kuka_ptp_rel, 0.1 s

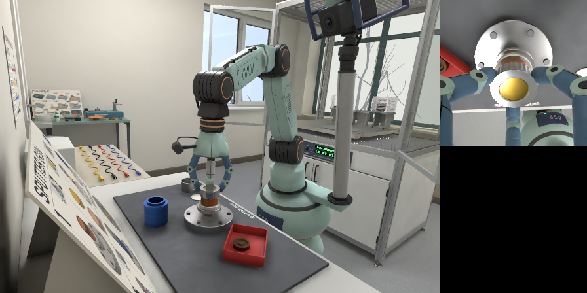R joints -20 13 88 -4 69 146, 456 156 99, -1 0 -100, -57 -82 1, 45, tips 0 -30 146, 26 16 146, -27 15 146. Torso joints 149. Base. Camera 811 653 351, -59 -77 -23, -80 60 5

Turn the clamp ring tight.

PTP_REL {A1 -0.15, A2 -0.12, A3 0.20, A4 -0.39, A5 -0.26, A6 1.83}
GRIP(30.0)
